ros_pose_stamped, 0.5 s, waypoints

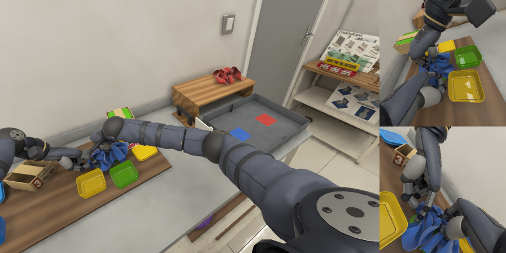R 698 -44 39, 17 -5 -98, 89 43 13, 0, tips 18 38 125, 23 55 127, 1 51 126, -12 47 122, -27 49 109. L 642 66 32, -30 3 -96, -39 91 15, 0, tips 33 -78 95, 29 -110 121, 5 -40 64, -10 -37 59, -22 -38 55. Base. Head -34 40. Camera 118 -48 563, 63 -43 -64, -56 -83 0
right_pose: {position: {x: 0.6979, y: -0.0441, z: 0.0389}, orientation: {x: 0.533, y: 0.841, z: 0.024, w: 0.087}}
right_gripper: {position: 0.0000}
right_thumb: {thumb_x: 0.0175, thumb_y: 0.0382, thumb_z: 0.1246}
right_index: {index_x: 0.0225, index_y: 0.0549, index_z: 0.1270}
right_middle: {middle_x: 0.0013, middle_y: 0.0505, middle_z: 0.1263}
right_ring: {ring_x: -0.0123, ring_y: 0.0469, ring_z: 0.1220}
right_little: {little_x: -0.0271, little_y: 0.0489, little_z: 0.1087}
left_pose: {position: {x: 0.6425, y: 0.0659, z: 0.0316}, orientation: {x: 0.209, y: -0.966, z: -0.046, w: 0.143}}
left_gripper: {position: 0.0000}
left_thumb: {thumb_x: 0.0330, thumb_y: -0.0781, thumb_z: 0.0947}
left_index: {index_x: 0.0295, index_y: -0.1100, index_z: 0.1210}
left_middle: {middle_x: 0.0053, middle_y: -0.0404, middle_z: 0.0638}
left_ring: {ring_x: -0.0100, ring_y: -0.0372, ring_z: 0.0592}
left_little: {little_x: -0.0220, little_y: -0.0378, little_z: 0.0546}
base: {forward: 0.0000, left: 0.0000, turn_left: 0.000}
head: {pan: -0.599, tilt: 0.698}

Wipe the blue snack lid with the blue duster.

right_pose: {position: {x: 0.6877, y: -0.0310, z: 0.0361}, orientation: {x: 0.534, y: 0.841, z: 0.025, w: 0.087}}
right_gripper: {position: 0.0004}
right_thumb: {thumb_x: 0.0207, thumb_y: 0.0780, thumb_z: 0.1020}
right_index: {index_x: 0.0175, index_y: 0.0248, index_z: 0.1122}
right_middle: {middle_x: 0.0054, middle_y: 0.0382, middle_z: 0.1195}
right_ring: {ring_x: -0.0123, ring_y: 0.0467, ring_z: 0.1219}
right_little: {little_x: -0.0270, little_y: 0.0488, little_z: 0.1088}
left_pose: {position: {x: 0.6432, y: 0.0682, z: 0.0251}, orientation: {x: 0.213, y: -0.965, z: -0.059, w: 0.144}}
left_thumb: {thumb_x: 0.0330, thumb_y: -0.0780, thumb_z: 0.0947}
left_index: {index_x: 0.0245, index_y: -0.1060, index_z: 0.1230}
left_middle: {middle_x: 0.0053, middle_y: -0.0404, middle_z: 0.0646}
left_ring: {ring_x: -0.0100, ring_y: -0.0373, ring_z: 0.0594}
left_little: {little_x: -0.0218, little_y: -0.0378, little_z: 0.0547}
